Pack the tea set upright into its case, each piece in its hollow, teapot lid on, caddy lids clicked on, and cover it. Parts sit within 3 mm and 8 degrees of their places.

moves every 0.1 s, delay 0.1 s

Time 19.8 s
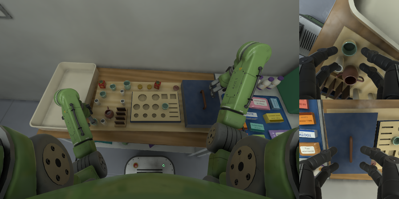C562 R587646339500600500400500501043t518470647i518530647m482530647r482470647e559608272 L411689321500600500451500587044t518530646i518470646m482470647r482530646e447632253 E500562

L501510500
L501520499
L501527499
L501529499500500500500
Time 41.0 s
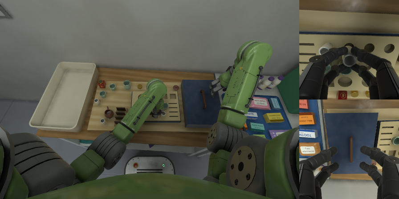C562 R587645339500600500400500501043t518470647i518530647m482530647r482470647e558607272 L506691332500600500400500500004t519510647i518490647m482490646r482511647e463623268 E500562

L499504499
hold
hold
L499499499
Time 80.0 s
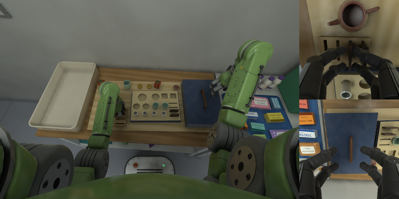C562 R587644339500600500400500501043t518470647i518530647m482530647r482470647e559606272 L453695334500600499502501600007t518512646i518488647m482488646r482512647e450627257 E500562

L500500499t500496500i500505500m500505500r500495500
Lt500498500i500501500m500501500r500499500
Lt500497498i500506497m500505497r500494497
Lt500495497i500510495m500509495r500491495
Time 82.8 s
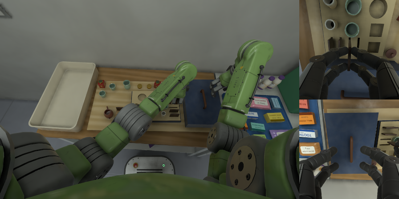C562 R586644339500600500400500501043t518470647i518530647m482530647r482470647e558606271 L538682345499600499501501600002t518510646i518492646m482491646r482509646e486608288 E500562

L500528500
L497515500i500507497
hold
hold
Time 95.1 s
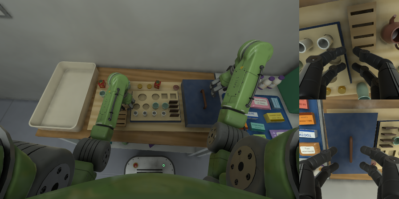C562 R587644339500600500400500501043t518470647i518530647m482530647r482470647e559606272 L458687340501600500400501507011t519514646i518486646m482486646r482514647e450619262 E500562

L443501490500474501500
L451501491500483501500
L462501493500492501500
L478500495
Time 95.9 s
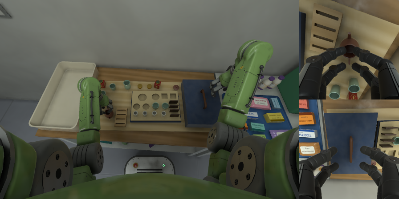C562 R587644339500600500400500501043t518470647i518530647m482530647r482470647e559606272 L433688335501600500403501474011t519514646i518486646m482486646r482514647e447619260 E500562

L500500499t500509500i500491500m500491500r500509499
L499503500t500514500i500486500m500486500r500514500
L499514500500499500500t500517500i500483500m500483500r500518500
L499525500500498501500t500517500i500482500m500482500r500518500
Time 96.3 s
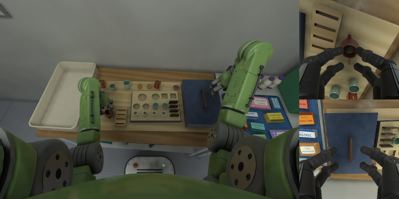C562 R587644339500600500400500501043t518470647i518530647m482530647r482470647e559606272 L432690335500600500404500473036t519527647i518475646m482474647r482526647e447620260 E500562

L500529499r500513500
L500526499
L500520499
L499514499
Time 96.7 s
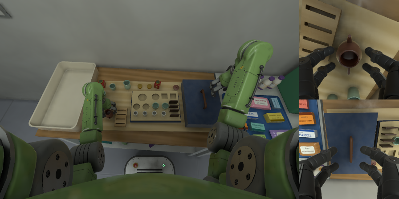C562 R587644339500600500400500501043t518470647i518530647m482530647r482470647e559606272 L432700335500600499404499472060t519538646i518463646m482462647r482538647e447623261 E500562

L500507498
hold
hold
hold
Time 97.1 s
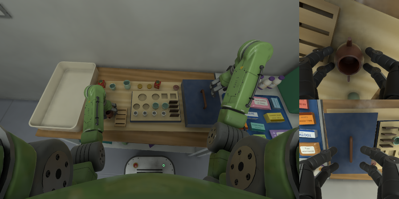C562 R587644339500600500400500501043t518470647i518530647m482530647r482470647e559606272 L433703335500600500404500472060t519538646i518462646m482462646r482538647e447624261 E500562

Lt500494500i500506500m500506500r500494500
Lt500489500i500511500m500511500r500489500
Lt500488500i500512500m500512500r500488500
Lt500497500i500504500m500505500r500495500
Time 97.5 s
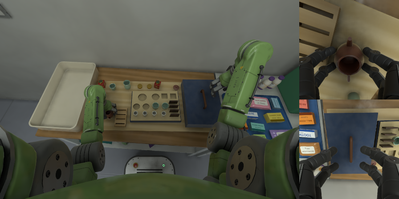C562 R587644339500600500400500501043t518470647i518530647m482530647r482470647e559606272 L433703335500600500404499472043t519529647i518470646m482470647r482530647e447624261 E500562

Lt500494499i500509498m500509498r500491498
Lt500492498i500512497m500511497r500489497
hold
Lt500492498i500512498m500511498r500488498
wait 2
L500496499t500493499i500509498m500509498r500491498
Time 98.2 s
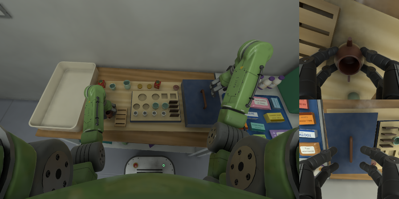C562 R587644339500600500400500501043t518470647i518530647m482530647r482470647e559606272 L433703335500600500404499472039t519528646i518473646m482473646r482527647e447624261 E500562

L500492499t500495499i500507498m500507498r500493498
L500479499
L501467500i500508498
L508461504500499500500t500494498m500508498r500492498
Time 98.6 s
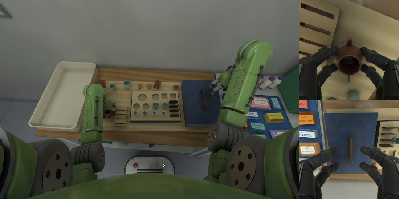C562 R587644339500600500400500501043t518470647i518530647m482530647r482470647e559606272 L433697335499600500404499472039t519528647i518472646m482473646r482528647e447621260 E500562

L517464508500496500500t500493498i500510498m500509498r500490498
L529475514500487499500i500511497m500510497r500489497
L539488520500476499500t499492498i500512497m500511497
L541496522500469500500r500489497
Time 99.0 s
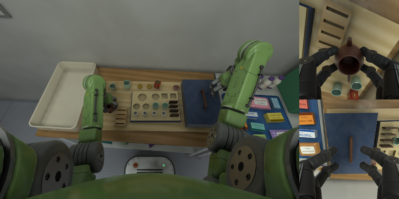C562 R587644339500600500400500501043t518470647i518530647m482530647r482470647e559606272 L442685340500600500408500460039t519527646i518473646m482473646r482527646e449617264 E500562

L539498522500467500500
L538499520500466499500
L538499519500466499500
L538498519501466499500
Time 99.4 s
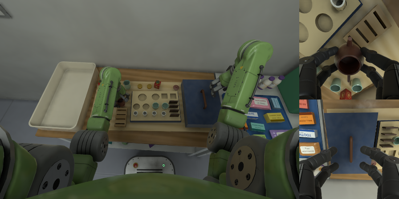C562 R587644339500600500400500501043t518470647i518530647m482530647r482470647e558606271 L460685350499600499442499418039t518527646i518473646m482473646r482527646e452613274 E500562

L538498520501466499500
L539500520501466499500
L539501521501468499500
L538507520501477499500
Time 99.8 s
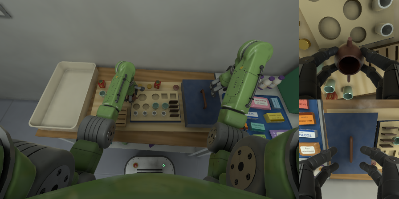C562 R587644339500600500400500501043t518470647i518530647m482530647r482470647e558606272 L477685358499600499487499401038t518527646i518473646m482473646r482527646e459609285 E500562

L534513517501486500500
L521518510
L507519503501498499500
L499513499
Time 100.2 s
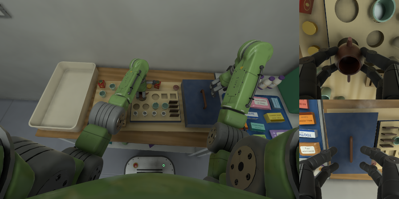C562 R587644339500600500400500501043t518470647i518530647m482530647r482470647e558606271 L486691363499600499500499400038t518527646i518473646m482473646r482527646e464609293 E500562

hold
hold
hold
L500501500500501500500
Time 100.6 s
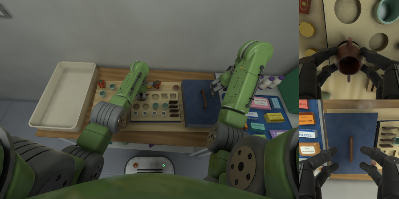C562 R587644339500600500400500501043t518470647i518530647m482530647r482470647e559606271 L486694363500600500500500400038t518527646i518473646m482473646r482527646e464610293 E500562

L500504500
L500506499
L499508499
L499510499
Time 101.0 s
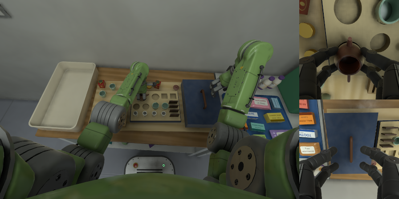C562 R587644339500600500400500501043t518470647i518530647m482530647r482470647e558606271 L486696363500600500499500400038t518527646i518473646m482473646r482527646e464611293 E500562

L499511499500500499500
L499507498
hold
hold
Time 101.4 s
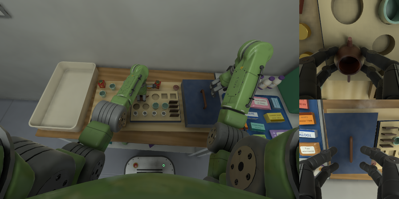C562 R587644339500600500400500501043t518470647i518530647m482530647r482470647e558606271 L486699364500600499499499400038t518527646i518473646m482473646r482527646e464612294 E500562

R506494503500492500500 Lt500494498i500508498m500508498r500492498
R513489507500483500500 L499499500t500498500i500503500m500503500r500497500
R515488508500475500500e509490513 Lt500501500i500499500m500499500r500501500
R513489507501472500500 L500498500t500501500i500499500r500501500
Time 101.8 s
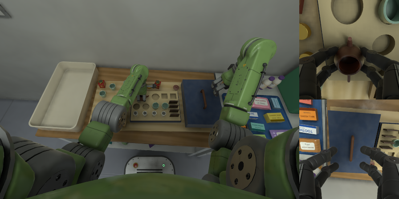C562 R591641342500600500402500479043t518470647i518530647m482530647r482470647e561603275 L486699364500600500499500400040t519528647i518472647m482472646r482528647e464611295 E500562

R512490506501470500500 L500497499t500502500i500498500m500498500r500502500
R512489505500470500500e507491511 L500493499500500500500t500502500i500498500m500498500r500502500
R511489505500470500500 L499480499t500506500i500494500m500494500r500506500
R511489506501470499500 L496466499t500507500i500493500m500493500r500508500
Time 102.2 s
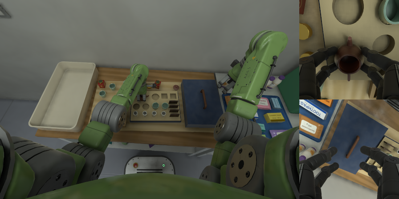C562 R596638344499600499417499445043t518470647i518530647m482530647r482470647e564598279 L486697364500600499499499400045t519531647i518470647m482470646r482530647e464610294 E500562

R512489505501469499500 L485458504t500505500r500506500
R512490505500471500500 L472458509i500497500r500503500
R513488506500475500500 L460463514
R512488507501481499500 L453470517
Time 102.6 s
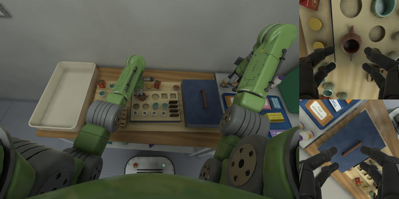C562 R601634347499600499448499415043t518470647i518530647m482530647r482470647e567592283 L479681367501600500499500400056t519536647i518464647m482464646r482537647e459605293 E500562

R508491505501489499500 L450473519
L451474519
L452473518
L452473517
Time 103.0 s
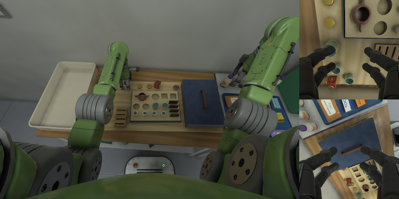C562 R604631348500600500460500408043t518470647i518530647m482530647r482470647e569590283 L459669375501600499499499400056t519536647i518464647m482464646r482537647e452599299 E500562

L451474516500501501500
L451473517501501501500
L451474517
L451473518
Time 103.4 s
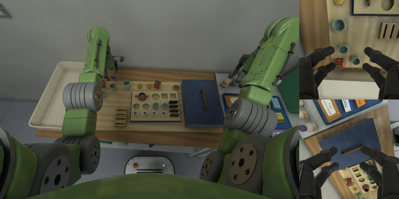C562 R604631349500600500460500408043t518470647i518530647m482530647r482470647e569590284 L439659382500600500498500400056t519536647i518464647m482464646r482537647e443591307 E500562

L452473518
L454473517
L460477513
L468482510
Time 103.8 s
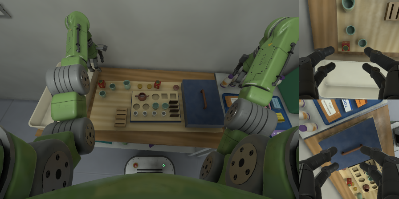C562 R604631348500600500460500409043t518470647i518530647m482530647r482470647e569590283 L419648390500600499498499400056t519536647i518464647m482464646r482537647e434582315 E500562

L482489505
hold
hold
hold
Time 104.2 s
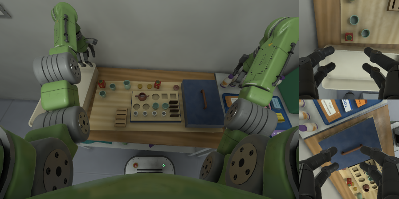C562 R605631348500600500460500409043t518470647i518530647m482530647r482470647e569590283 L413644392500600500498500400056t519536647i518464647m482464646r482537647e432579317 E500562

hold
hold
L501499498
hold
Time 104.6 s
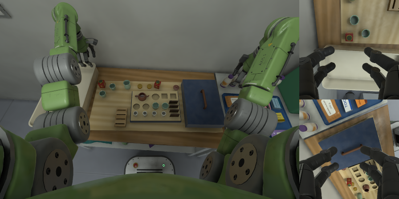C562 R604631348500600500460500409043t518470647i518530647m482530647r482470647e569590283 L413644392500600500498500400056t519536647i518464647m482464646r482537647e432579317 E500562

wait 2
R500501498 L500501498
R500505499e501506502 L500505498e500506501
R500511499e501512502 L500511498e500512501
R499517499e501518502 L500518498e500517502
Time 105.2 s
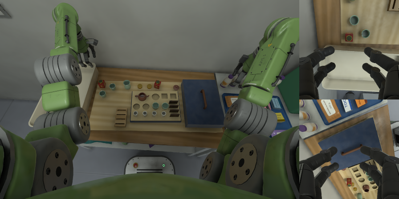C562 R605631348500600500460500409043t518470647i518530647m482530647r482470647e569591284 L413645392500600500498500400056t519536647i518464647m482464646r482537647e432580317 E500562

R499523499e500522501 L500522499e500521502
R500528499e500526501 L500527499e500525502
R500526499e501526502 L500526499e500525502
R500522498e501524502 L500522498e500523501
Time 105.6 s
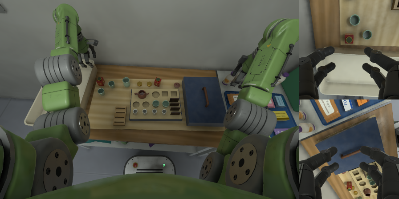C562 R605633348500600500460500409043t518470647i518530647m482530647r482470647e569591283 L413646392500600500498500400056t519536647i518464647m482464646r482537647e432580317 E500562

R500520498e501522502 L500520498e500521501
R499521498e501521502 L500520498e500521501
R499521499e501521502 L500521498e500521502
R499521499e501522502 L500521498e500521502
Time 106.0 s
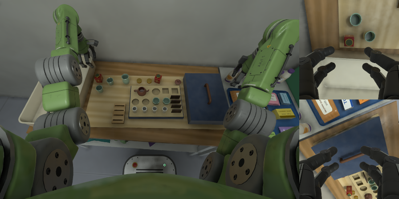C562 R604633348500600500460500409043t518470647i518530647m482530647r482470647e569592283 L413646392500600500498500400056t519536647i518464647m482464646r482537647e432580317 E500562

R500521499e501522502 L500521499e500521502
R500521499e501521502 L500520499e500521502
R500519499e501520502 L500519499e500520501
R500519499e501520502 L500519498e500520501
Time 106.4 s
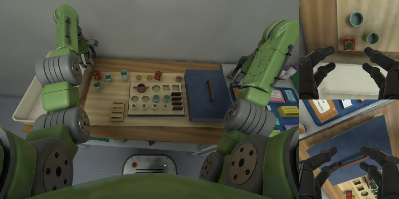C562 R604633348500600500460500409043t518470647i518530647m482530647r482470647e569592283 L413646392500600500498500400056t519536647i518464647m482464646r482537647e432580317 E500562

R500519499e501520502 L500519498e500519501
R500519498e501520502 L500519498e500519501
R500518499e501519502 L500518499e500518502
R499516499e501517502 L500515499e500517501
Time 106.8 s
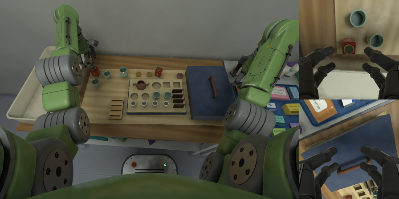C562 R605633348500600500460500409043t518470647i518530647m482530647r482470647e569593283 L413646392500600500498500400056t519536647i518464647m482464646r482537647e432581317 E500562

R499510499e501513503 L500509499e499514502
L500504498e500507501
hold
hold
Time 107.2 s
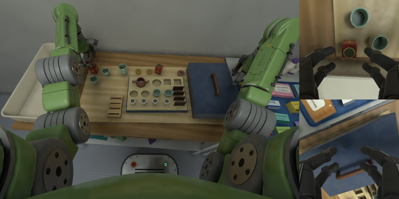C562 R604632348500600500460500409043t518470647i518530647m482530647r482470647e569591283 L413645392500600500498500400056t519536647i518464647m482464646r482537647e432580317 E500562

hold
hold
L499514499t500497500i500503500m500503500r500497500e499512502
L499527499t500496499i500505499m500505499r500494499
